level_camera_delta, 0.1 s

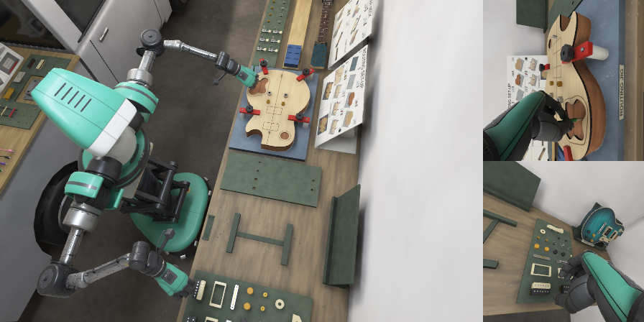R -280 1096 83, 0 100 1, 79 1 -61, 28, tips 15 25 124, 21 68 125, 4 69 125, -12 69 122, -27 71 109. L -31 1209 1005, 39 79 48, -67 -11 74, 0, tips 23 -41 124, 21 -48 122, 6 -40 61, -12 -31 63, -21 -38 54. Base. Camera 1303, -7 90 43, 100 8 0

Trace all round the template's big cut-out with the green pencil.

R500500500500500500501t500500501i499500500m500500500r500501500l500501500 L495501494503500498501t500493497i499498499m499496505r500500499l500500501 B500500500
